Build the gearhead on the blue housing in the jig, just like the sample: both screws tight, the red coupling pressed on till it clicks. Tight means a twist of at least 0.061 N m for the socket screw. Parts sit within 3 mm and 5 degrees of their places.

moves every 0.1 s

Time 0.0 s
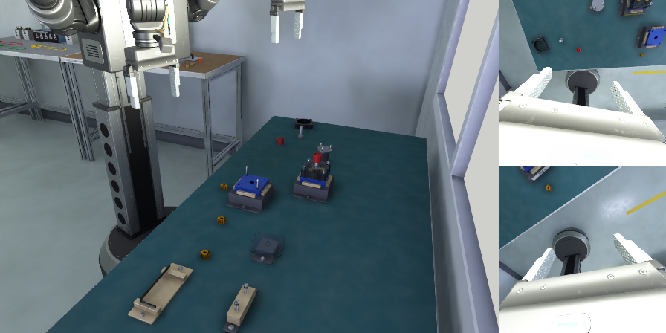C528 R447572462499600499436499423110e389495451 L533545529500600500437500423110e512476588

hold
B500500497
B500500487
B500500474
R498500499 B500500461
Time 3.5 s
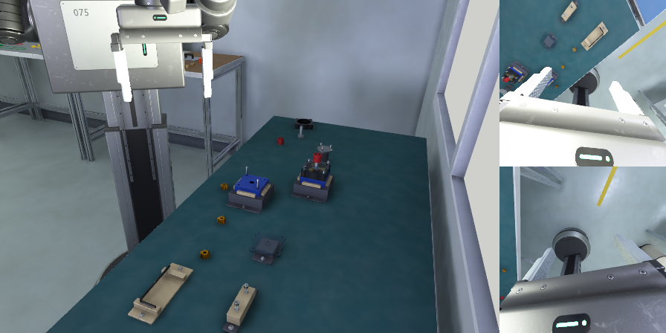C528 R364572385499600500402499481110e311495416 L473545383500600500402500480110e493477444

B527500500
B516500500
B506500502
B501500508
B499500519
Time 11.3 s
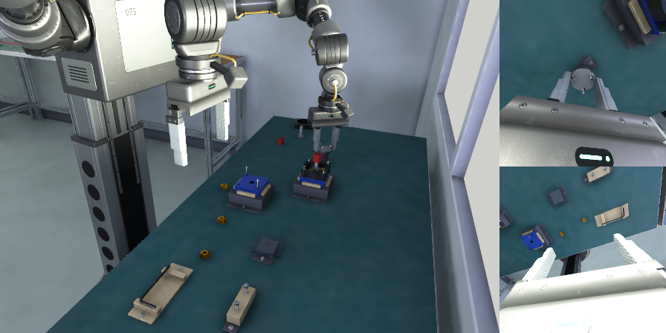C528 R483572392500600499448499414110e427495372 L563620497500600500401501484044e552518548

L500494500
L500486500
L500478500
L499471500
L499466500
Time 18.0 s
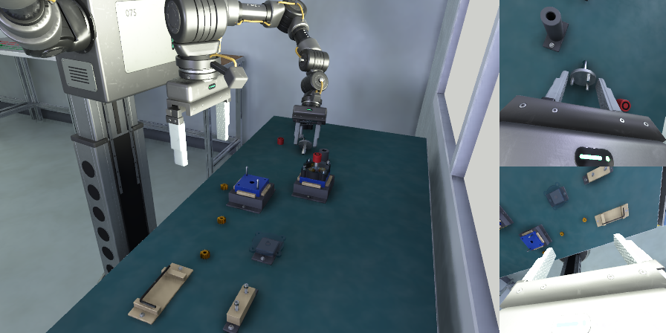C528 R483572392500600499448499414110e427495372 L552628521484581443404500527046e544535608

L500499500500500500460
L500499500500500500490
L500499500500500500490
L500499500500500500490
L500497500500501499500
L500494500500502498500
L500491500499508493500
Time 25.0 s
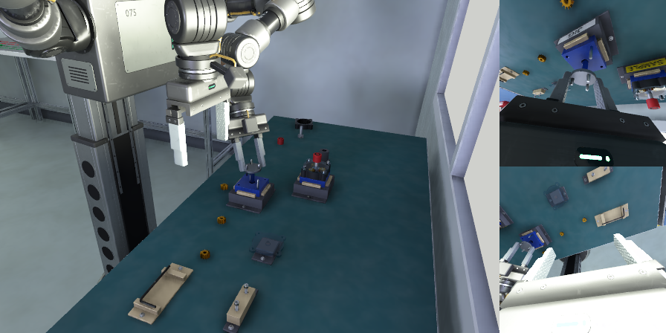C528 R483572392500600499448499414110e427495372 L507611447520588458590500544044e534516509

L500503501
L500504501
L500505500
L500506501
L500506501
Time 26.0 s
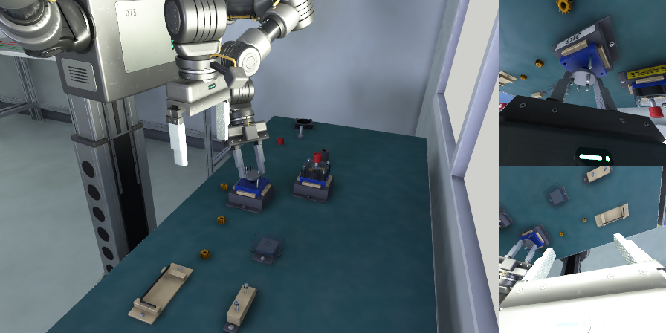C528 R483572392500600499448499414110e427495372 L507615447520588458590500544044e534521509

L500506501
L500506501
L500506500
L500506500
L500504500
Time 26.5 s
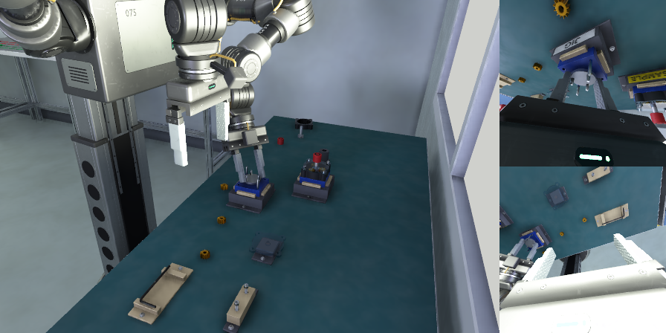C528 R483572392500600499448499414110e427495372 L507619447520588458590500544044e534523508

hold
hold
hold
L500500501500500500515
L500500500500500500512
hold
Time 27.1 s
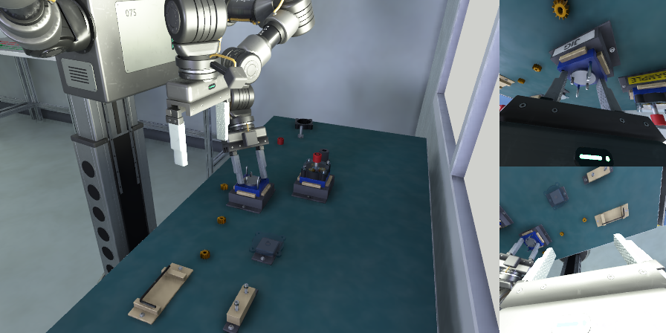C528 R483572392500600499448499414110e427495372 L507619447520588458590500544059e535524508

L500500500
L500498501
L500495501
L500489500
L500482500
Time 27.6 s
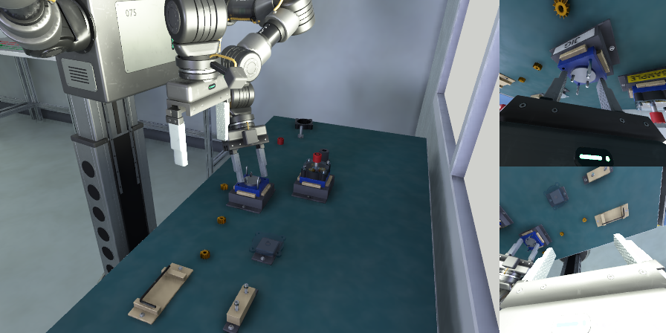C528 R483572392500600499448499414110e427495372 L507617447520588458590500544056e535522509

L497478502502499501500
L492477505505498502500e493474495
L483484511511496506500e487476489
L473492517517493509500
L466505521521491512500
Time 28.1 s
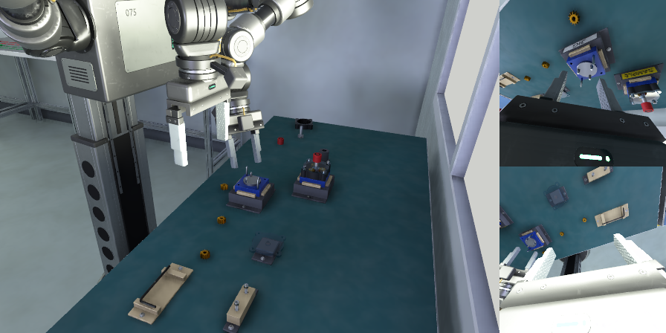C528 R483572392499600499448499414110e427495372 L501609451516594470588500548056e531513506

L464516523523491513500
L469524520520492513500
L477526515514494510500
L488522509508497506500
L494516505
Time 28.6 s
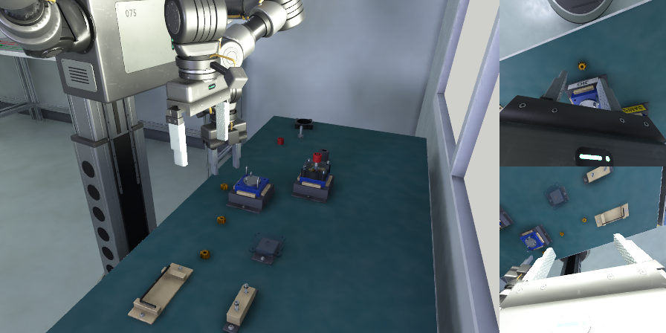C528 R483572392500600499448499414110e427495372 L489619459501600499581500558056e526520499

L497509502502499501500
hold
L499501500500500500500
hold
hold
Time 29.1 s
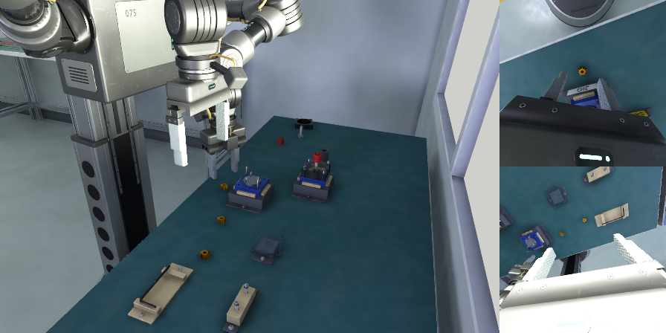C528 R483572392500600499448499414110e427495372 L488621460500600500581500559056e525522498

L500504500500501500482
L500509500500502500500
L500516500500504500500
L500519499500505500500
L500520499
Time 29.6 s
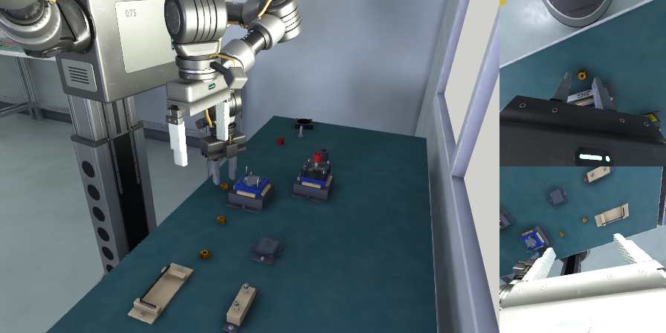C528 R483572392500600499448499414110e427495372 L488626459500600500584500555038e525526497

L500517500500502500500
L500512500
L499507500
L500503500
hold
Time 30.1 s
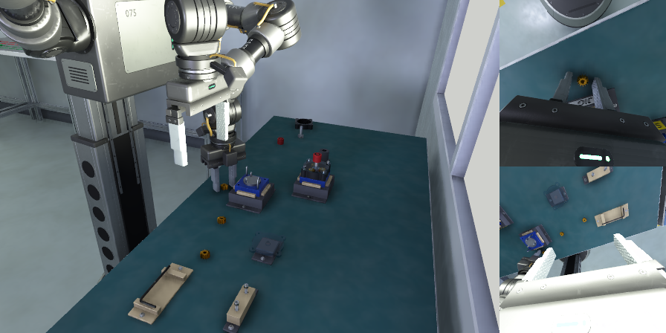C528 R483572392500600499448499414110e427495372 L488632459500600500585500553038e524531497

hold
hold
L500500500500500500462
hold
hold
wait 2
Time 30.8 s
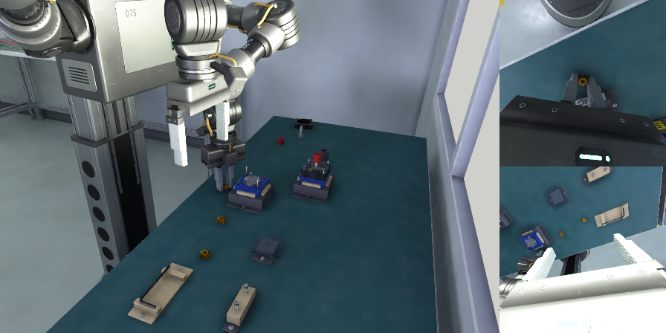C528 R483572392500600499448499414110e427495372 L488632459500600500585500553019e524531497

hold
L500498500
L500494500
L501487500
L502479500500501500500
L505471498500503500500
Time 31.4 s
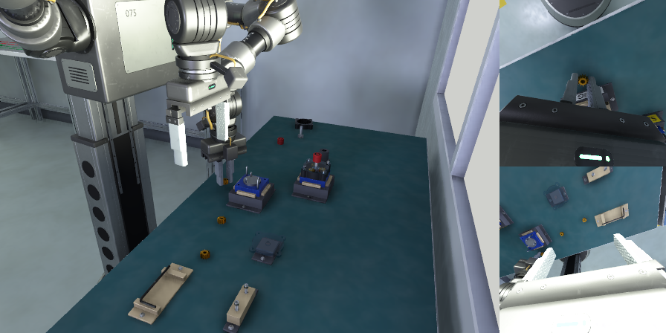C528 R483572392500600499448499414110e427495372 L488626459500600500585500553019e525527497

L509465496500505500500e501468504
L515463491500508500500e502466506
L521465488500512500500
L527473485500515500500
L532483483500517500500
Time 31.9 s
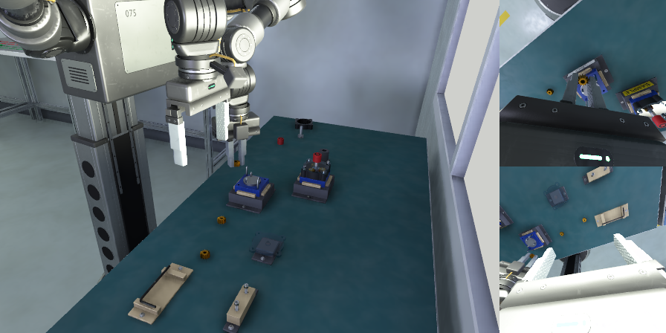C528 R483571392500600499448499414110e427495372 L498610454500600500593500536019e526513500

L533492482500518500500
L532499482500517500500
L525504485500514500500
L518509490500510500500
L510510495499506499500
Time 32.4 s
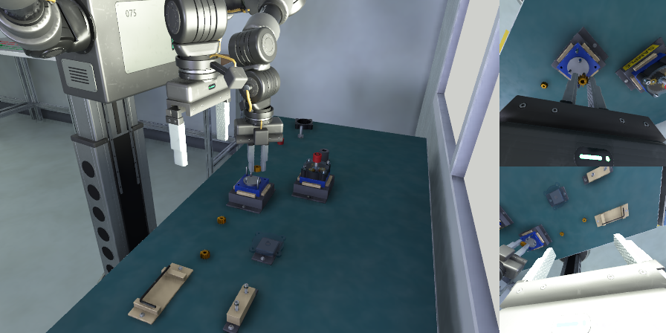C528 R483572392500600499448499414110e427495372 L510612447500600501599500514019e525512499

L505509498
L501506499
hold
hold
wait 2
L500501500
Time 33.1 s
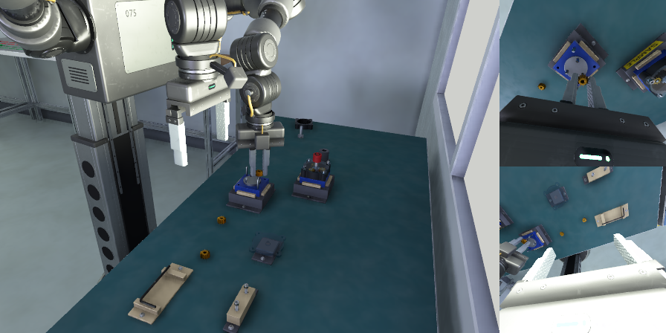C528 R483572392500600499448499414110e427495372 L511614446500600500599500512019e525514499

L500502500501501501500
L500504500
L500505501
L500505501
L500505501
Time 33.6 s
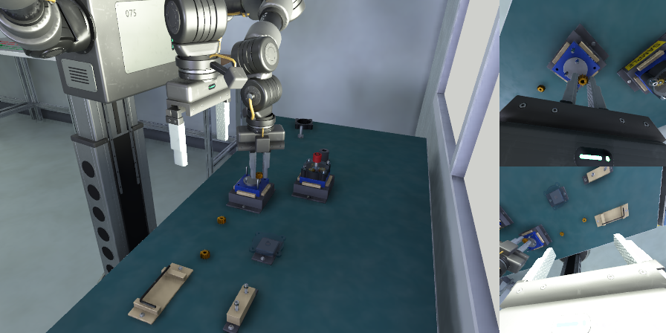C528 R483572392500600499448499414110e427495372 L511616446500600500599500512019e525516498

L500505500
L499505500
L500505500
L500504500
L500503500
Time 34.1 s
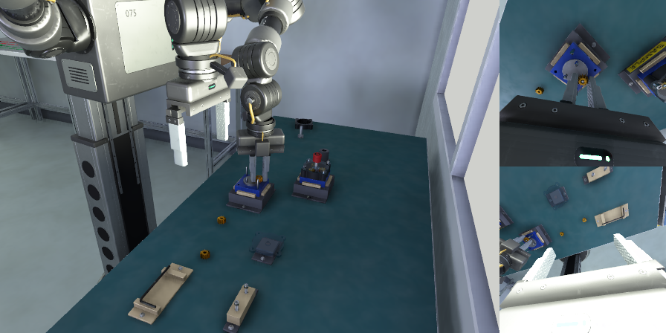C528 R483572392500600499448499414110e427495372 L511618447500600501599500512019e525517498

hold
hold
R500500500500500500460 L500500500500500500514
R500500500500500500460 L500500500500500500507
R500500500500500500460
R500500500500500500460
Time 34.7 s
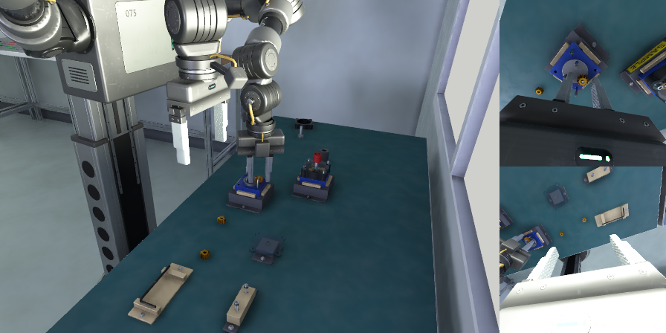C528 R483572392500600499448499414090e427495372 L511618446500600500599500512029e525518498

R500500501500500500460
R500500501500500500462
hold
hold
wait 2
R500498500 L500498500
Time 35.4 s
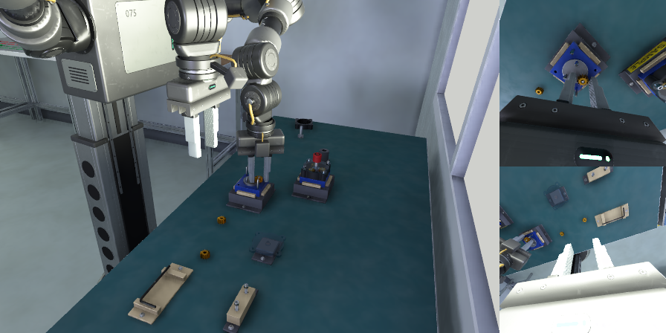C528 R483572392500600499449499414038e427495372 L511618446500600500599500512026e525518498

R500494500e499493502 L500494500
R500493502500498500500e499489504 L500487501
R500496505500495500500e501489505 L501480503
R502505511500490500500e504492505 L503476510
R503518516500485500500e509500504 L507477521500501500500
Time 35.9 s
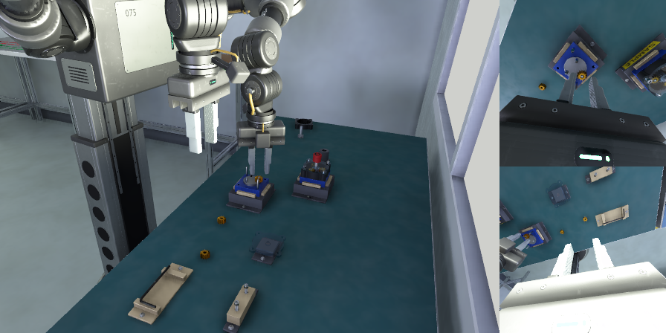C528 R483571394499600499454499411038e428491374 L511612448500600500599500512026e526512500

R504530520500480500500e514509502 L512482533500502500500
R504540523500477500500e518518501 L517488545500502500500
R504544524500475500500 L520493553500502500500
R504546525500475500500 L521496558500503500500e528488549
R504545526500475500500 L521496558500503500500e525488550
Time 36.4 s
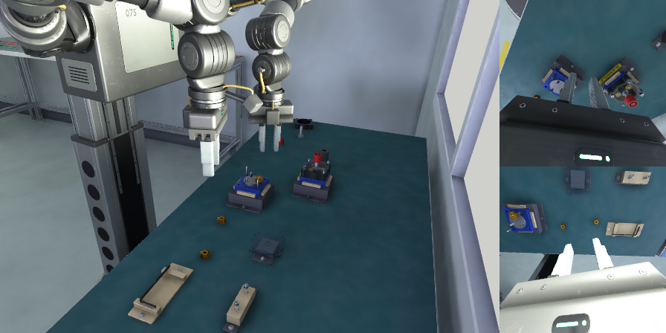C528 R486589404499600499490499400038e437499375 L519606469500600500600500508026e538505519

R503546526500475500500 L521496558501503500500e523490551
R503546525500475499500 L520496558501503501500e521492554
R504546525500475499500 L520497558501503501500e517493556
R505544524501476500500 L521497559500503500500e514494559
R504540521500479500500 L522496559500503500500e511495560
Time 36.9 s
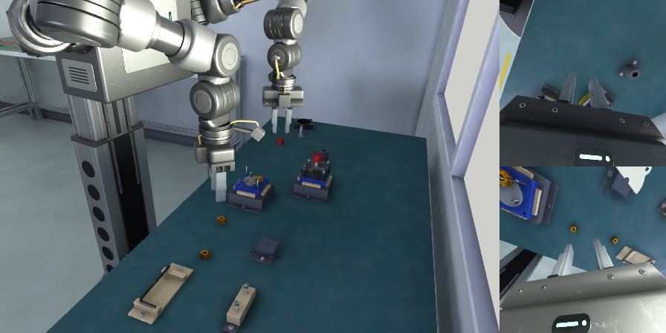C528 R487609415500600499528499404038e450513380 L528604494500600500600500503026e547501545

R503531516500483499500 L522496559501503500500
R501522512500488499500 L521496557501502500500e506504564
R500512507500493500500 L521496557500503500500e503510568
L521495557500503500500e498509569
R501500501 L522495559501503500500e492505567
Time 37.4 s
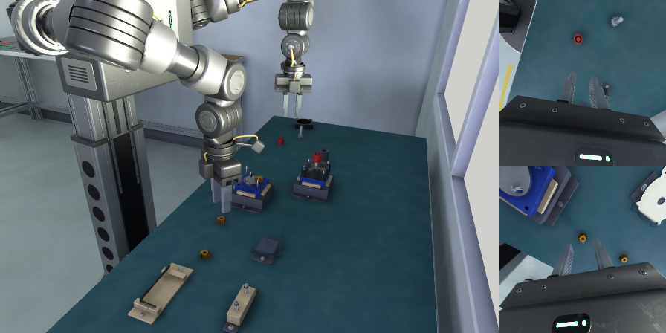C528 R489621421500600499549499413038e455519383 L540602525500600499600500498026e550503578

L521496558501502500500e486505563
L521496557501502500500e483505562
L521496557500503500500e480507559
L521496558500503500500
L521497559501503500500
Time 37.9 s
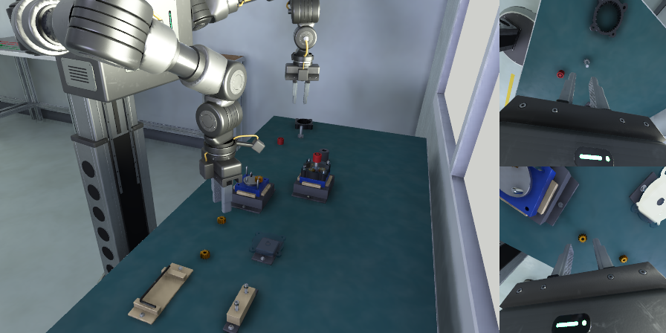C528 R489621421500600499548499412038e455519383 L549600550500600499600500494026e541506608

L520497556501503500500
L519496551
L515496541500502499500
L511497529
L506498516
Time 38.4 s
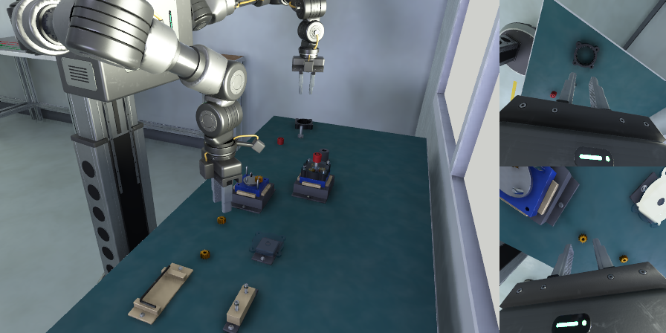C528 R489621421500600499548499412038e455520383 L558599575500600499599500490026e530513626

L503499507501500500500
hold
hold
hold
R499503500500494500500
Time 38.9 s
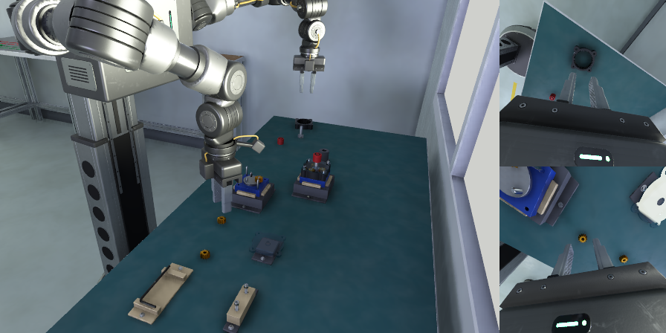C528 R489621421500600499548499412038e455520383 L559599577500600500599500489026e530513627

R499507500500487500500
R498514499500479500500
R498518499500474500500
R498520499500478500500
R499518500501485499500
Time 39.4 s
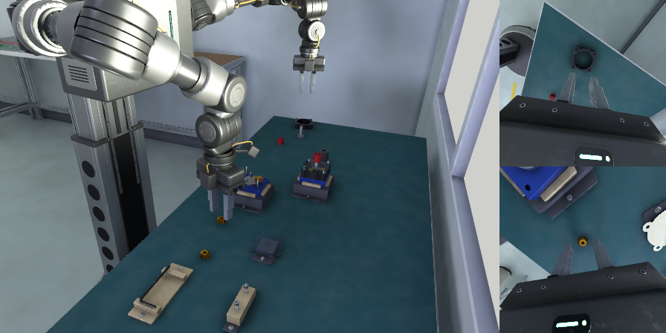C528 R488628421500600499573499432038e456524383 L559599577500600500599500490026e530513627

R500514500500493499500
R500509499
hold
hold
hold
R500500500500500500462
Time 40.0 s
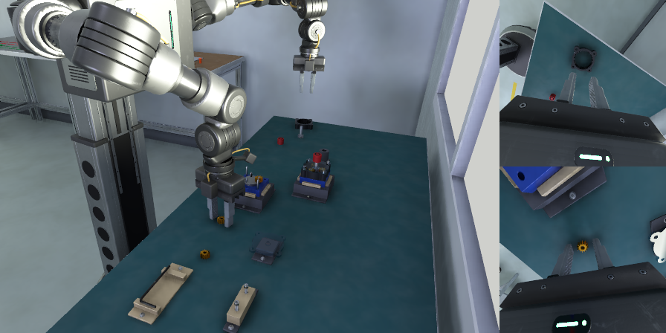C528 R488632421501600499577499437038e456527383 L559599577500600500599500490026e530513627

hold
hold
hold
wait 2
R500499500
R500496500
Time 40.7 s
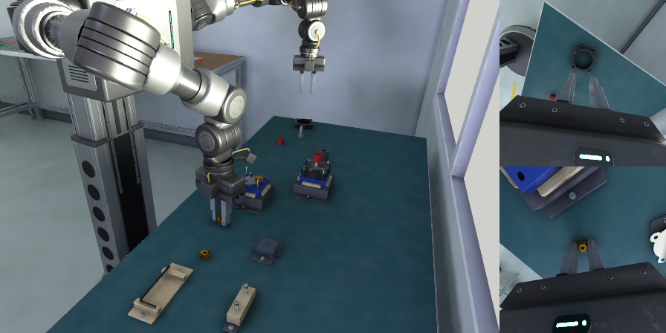C528 R488632421501600499577499437019e456527383 L559599577500600500599500490026e530513627

R500491500
R500484502500499501500e500485500
R502477506500496501500e503479504
R508472514500490500500e508476510 Le500497499
R513472523500483500500e514477517
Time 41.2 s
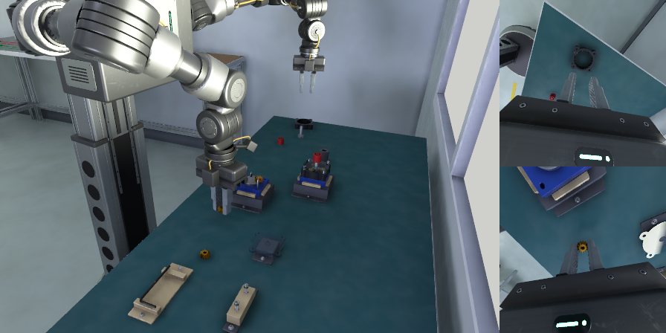C528 R489624423501600499581499441019e457520385 L559599577500600500599500490026e530513627

R519472534500475500500e522478527
R524474542500470501500e527479534
R526476546500467500500e528480539
R526479546500467500500e527482541
R523485541500470500500e522487537 L500500500
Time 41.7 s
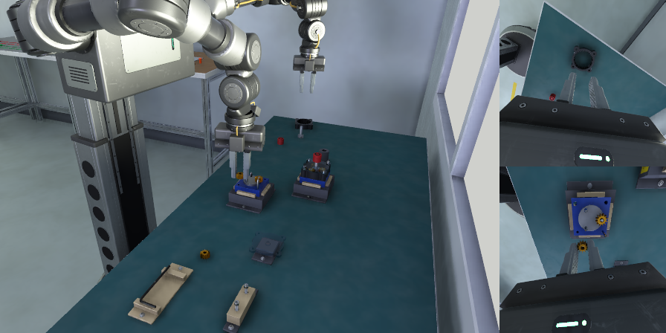C528 R501611442501600499599499486019e469510401 L559599577500600500599500490026e530513627

R518492533501476500500e518493531
R512503522501484500500
R507509512500491499500
R503512504
R501508501
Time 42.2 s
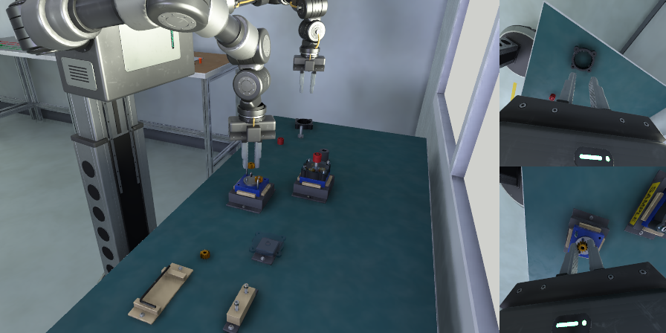C528 R507612453501600500599499512019e475510411 L559599577500600500599500490026e530512627

R500505499500500500500
hold
hold
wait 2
R499501499
R499503499501499500500
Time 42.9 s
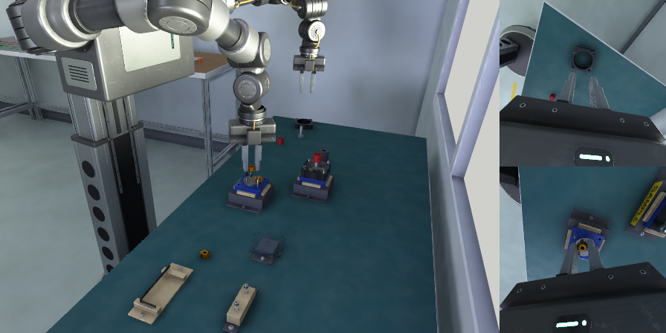C528 R506614452501600500599499512019e476511411 L559599577500600500599500490026e530512627

R500505500
R500505500
R500505500
R500505500
R500506500
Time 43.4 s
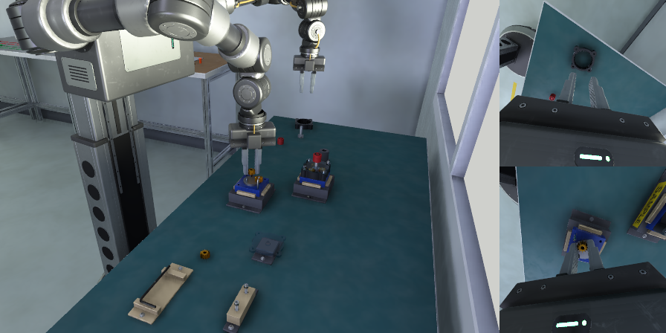C528 R507616452501600501599499512019e476513410 L559599577500600500599500490026e530512627

R500506500
R499506500
R499504500
hold
hold
R500500500500500500514
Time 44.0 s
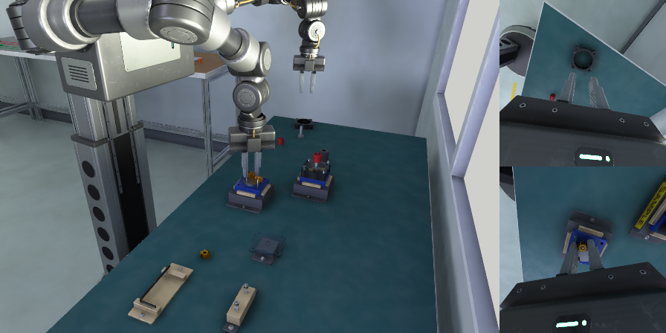C528 R506618452501600501599499512019e476515411 L559599577500600500599500490026e530512627

R500500500500500500507
hold
hold
R500498499
R500495499
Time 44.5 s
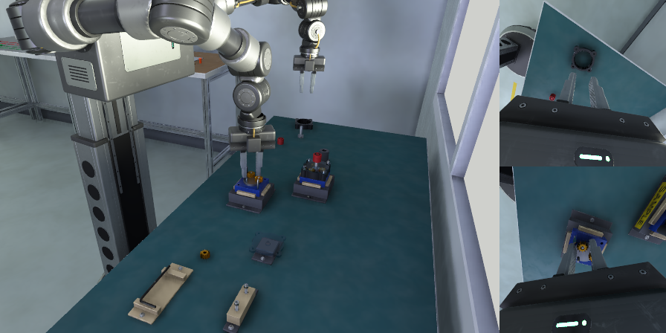C528 R507618452501600501599499512026e476515411 L559599577500600500599500490026e530512627

R500488500
R500481500
R498477497499502500500
R496476492499505500500
R492482482500509501500
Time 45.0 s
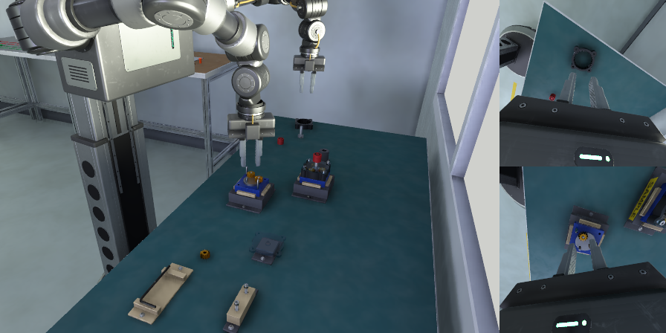C528 R506609451501600500600499508026e474509409 L559599577500600500599500490026e530512627

R489492471500514501500e483492476
R485502459500519500500e478499468
R481509452500523500500e474505462
R480512449500525500500e471509459
R479514448500525500500e469512461
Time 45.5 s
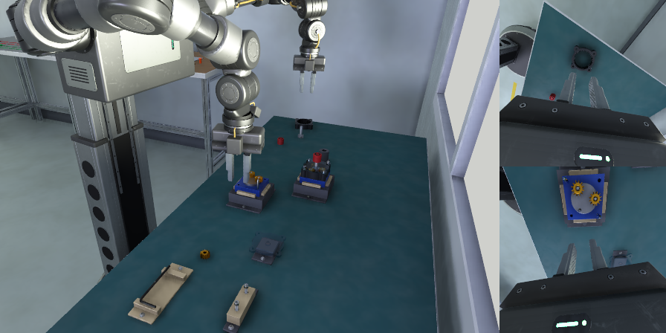C528 R499610432501600500597499478026e463509394 L559598577500600500599500490026e530512627

R479514448500525500500e467512463
R479514448500526500500e465511465
R479513448500526500500e465511468
R479513448500526500500e464511470
R479512450500524500500e466510474
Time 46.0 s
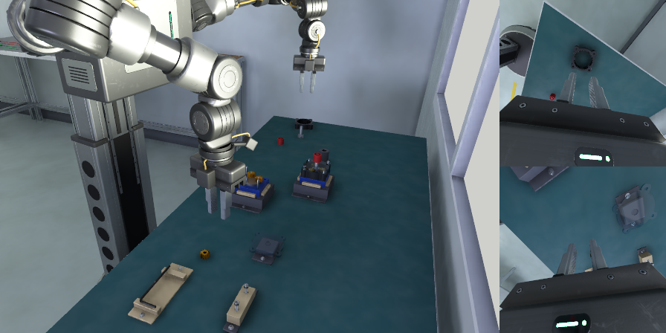C528 R487617404501600500577499436026e446514377 L559598577500600500599500490026e530513627

R481512456500521500500
R485510465500517500500
R490507477500512500500
R495503487499507500500
hold
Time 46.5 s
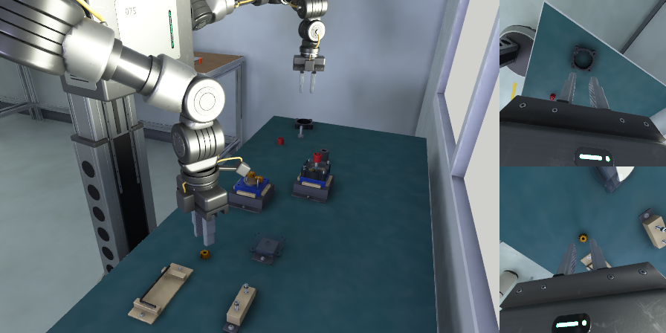C528 R482621391501600500560499420026e435518370 L559598577500600500599500490026e530512627

hold
R500500500
hold
R500501500500501500512
R500502500500503500500
R500504500500505500500
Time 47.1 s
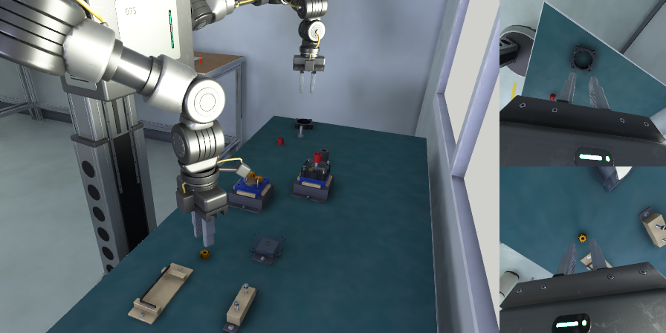C528 R482621391501600499559499419028e436518370 L559598577500600500599500490026e530512627

R500508500500509500500
R500512500500513500500
R500515500500515500500
R500516500500514500500
R499516500500510500500
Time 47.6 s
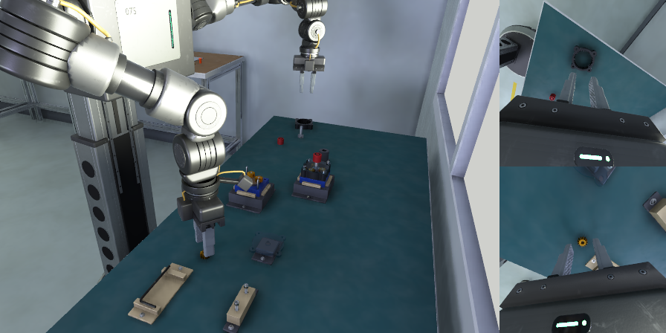C528 R482627391500600499542499409038e436523370 L559598577500600500599500490026e530512627

R499514500500506500500
R500511500
R500507500
hold
hold
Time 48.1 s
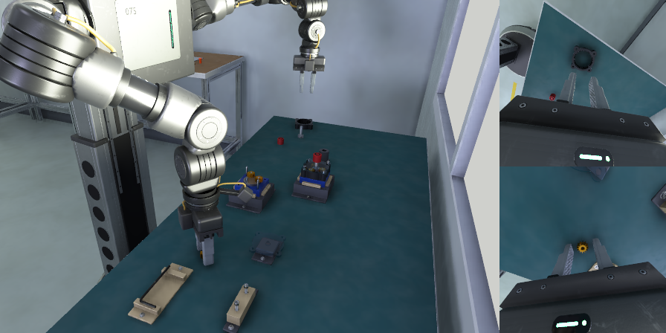C528 R481632391500600499537499407038e437527370 L559598577500600500599500490026e530512627

R500500500
hold
hold
R500500500500500500462
hold
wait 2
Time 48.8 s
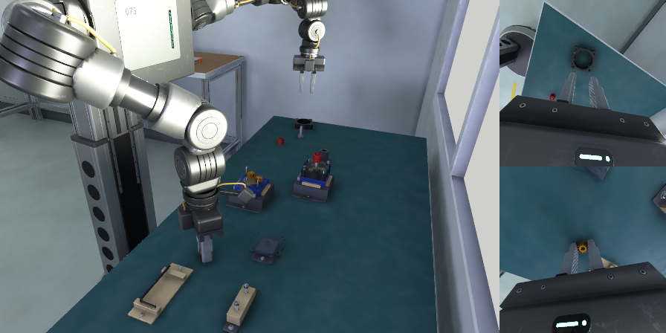C528 R481632391500600499537499407019e437527370 L559598577500600500599500490026e530512627

hold
hold
R500497500
R500494500
R501487501e499489500
R501479505500499500500e500483501
